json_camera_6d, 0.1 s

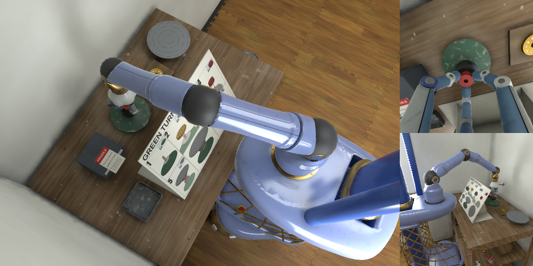R -253 -97 1219, -4 31 95, 98 -18 11, 26, tips 0 -21 147, 19 11 147, -18 10 147. Base. Camera 1231, 4 -31 -95
{"arm": {"position": [-0.253, -0.097, 1.219], "rotation": [-0.208, -0.932, 0.296, 0.977, -0.184, 0.106], "gripper": 0.026, "thumb": [0.000, -0.021, 0.147], "index": [0.019, 0.011, 0.147], "middle": [-0.018, 0.010, 0.147]}, "base": [0.000, 0.000, 0.000]}

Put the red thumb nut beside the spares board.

{"arm": {"position": [-0.254, -0.097, 1.219], "rotation": [-0.275, -0.917, 0.288, 0.960, -0.249, 0.126], "gripper": 0.009, "thumb": [0.000, -0.017, 0.145], "index": [0.015, 0.009, 0.145], "middle": [-0.014, 0.008, 0.145]}, "base": [0.000, 0.000, 0.000]}
